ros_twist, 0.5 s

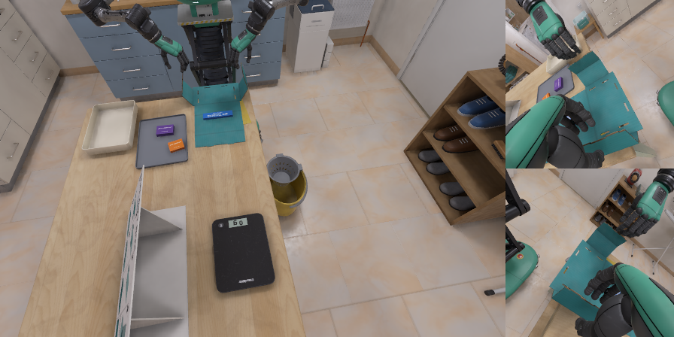R 425 -140 1041, 0 -15 -99, 0 99 -15, 36, tips 15 21 124, 21 72 125, 5 73 125, -13 73 122, -28 75 109. L 433 141 1036, -1 7 -100, -16 98 7, 36, tips 15 -21 124, 21 -72 125, 4 -73 126, -13 -73 121, -28 -75 110. Base. Camera 1391 65 1657, -55 6 -83, 14 99 -2

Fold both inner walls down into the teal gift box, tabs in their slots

right_twist: {linear: {x: 0.012, y: -0.047, z: -0.054}, angular: {x: 0.46, y: 0.00, z: 0.00}}
right_gripper: {position: 0.036}
right_thumb: {thumb_x: 0.000, thumb_y: 0.000, thumb_z: 0.000}
right_index: {index_x: 0.000, index_y: 0.000, index_z: 0.000}
right_middle: {middle_x: 0.000, middle_y: 0.000, middle_z: 0.000}
right_ring: {ring_x: 0.000, ring_y: 0.000, ring_z: 0.000}
right_little: {little_x: 0.000, little_y: 0.000, little_z: 0.000}
left_twist: {linear: {x: -0.005, y: 0.068, z: -0.044}, angular: {x: -0.34, y: -0.01, z: -0.30}}
left_gripper: {position: 0.036}
left_thumb: {thumb_x: 0.000, thumb_y: 0.000, thumb_z: 0.000}
left_index: {index_x: 0.000, index_y: 0.000, index_z: 0.000}
left_middle: {middle_x: 0.000, middle_y: 0.000, middle_z: 0.000}
left_ring: {ring_x: 0.000, ring_y: 0.000, ring_z: 0.000}
left_little: {little_x: 0.000, little_y: 0.000, little_z: 0.000}
cmd_vel: {linear: {x: 0.000, y: 0.000}, angular: {z: 0.000}}
